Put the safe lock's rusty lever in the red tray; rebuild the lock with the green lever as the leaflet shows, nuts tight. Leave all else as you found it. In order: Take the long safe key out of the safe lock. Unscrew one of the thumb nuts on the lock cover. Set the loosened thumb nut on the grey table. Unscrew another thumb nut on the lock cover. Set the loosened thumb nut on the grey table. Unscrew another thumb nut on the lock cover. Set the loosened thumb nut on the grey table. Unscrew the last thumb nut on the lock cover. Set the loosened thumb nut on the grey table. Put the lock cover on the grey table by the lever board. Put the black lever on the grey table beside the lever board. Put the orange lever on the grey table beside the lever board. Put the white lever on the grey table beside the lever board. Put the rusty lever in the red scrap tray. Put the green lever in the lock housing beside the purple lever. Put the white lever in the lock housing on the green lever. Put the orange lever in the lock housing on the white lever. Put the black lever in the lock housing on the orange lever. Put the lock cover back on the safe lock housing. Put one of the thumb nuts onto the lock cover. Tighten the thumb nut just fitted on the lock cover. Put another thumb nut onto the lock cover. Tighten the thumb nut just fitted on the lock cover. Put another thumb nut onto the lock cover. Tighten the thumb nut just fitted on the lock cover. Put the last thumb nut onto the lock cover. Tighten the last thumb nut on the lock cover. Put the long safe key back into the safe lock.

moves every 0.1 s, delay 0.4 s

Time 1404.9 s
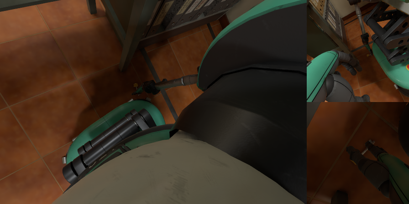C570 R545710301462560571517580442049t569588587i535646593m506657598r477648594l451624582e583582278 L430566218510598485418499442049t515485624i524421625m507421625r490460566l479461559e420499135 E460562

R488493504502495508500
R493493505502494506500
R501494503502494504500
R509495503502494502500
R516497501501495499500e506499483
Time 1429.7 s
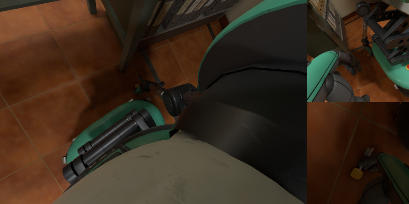C570 R551724299480573566509568428096t515488623i521605624m504607625r488607622l471604602e557593258 L430566218510598485418500442049t515485624i524421625m507421625r490460566l479461559e420499135 E460562

hold
Ri496506497
Rm502501500
hold
hold
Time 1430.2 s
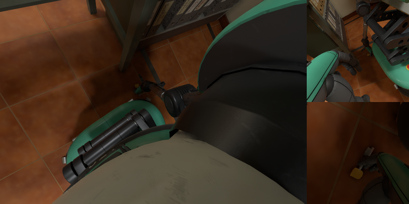C570 R551724299480572566509569428096t515488623i521605624m504607625r488607622l471604602e557593258 L430566218510598485418500442049t515485624i524421625m507421625r490460566l479461559e420499135 E460562

Ri496507496
Rm502501501
hold
Ri496508496
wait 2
R497500500i495508496
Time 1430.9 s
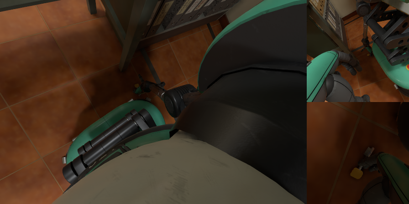C570 R551724299480572567509569428096t515488623i521605625m504607625r488607622l471604602e557593257 L430566218510598485418500442049t515485624i524421625m507421625r490460566l479461559e420499135 E460562

hold
hold
Rm501501500
Ri495509496
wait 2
Rm502500500
hold
Rm503499500
hold
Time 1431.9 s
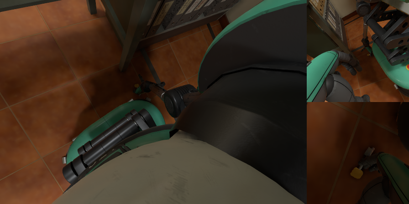C570 R551724299480572567509569428096t515488623i521606624m503607625r488607622l471604602e557593258 L430566218510598485418500442049t515485624i524421625m507421625r490460566l479461559e420499135 E460562

Ri496508496
hold
Rm503499501
R497498500i497508496
R497496500
R498494499
R500492499m503499500
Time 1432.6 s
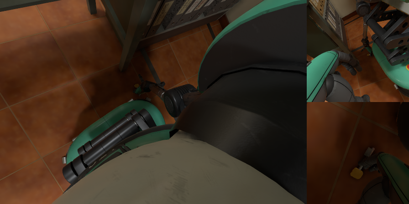C570 R551724299480572567509569428096t515488623i521605624m503607625r488607622l471604602e557593258 L430566218510598485418500442049t515485624i524421625m507421625r490460566l479461559e420499135 E460562

R501492499i498504498
R500492500i501500500m500500499
R499493499i502497501m498500499
R500495500
Ri502500500m499501500
